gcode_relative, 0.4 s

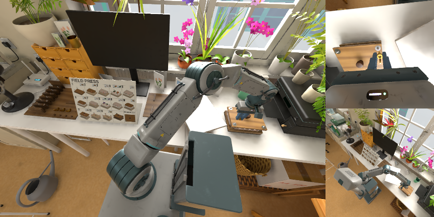R -439 -397 155, 1 0 -100, 100 5 1, 15. Base. Head -80 53. Camera -67 76 772, 10 -60 -79, -99 -17 0

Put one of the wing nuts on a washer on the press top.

G91 G1 X0.0 Y0.0 Z0.0 A0.0 B0.0 C0.0 S0.5
M100 (base) -5.7 0.0 -0.1
